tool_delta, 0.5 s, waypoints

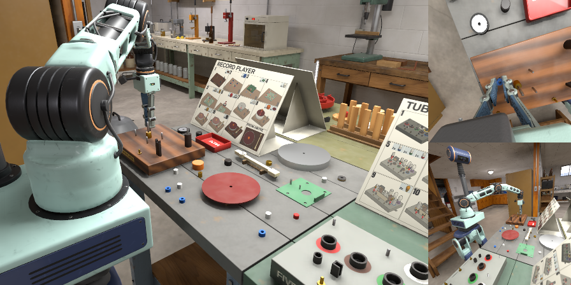R -241 405 1116, 0 100 0, 61 0 -79, 15. Base. Camera 487, 0 40 92, 100 0 0

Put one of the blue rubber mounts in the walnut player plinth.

R500500522500500500485 B500500500
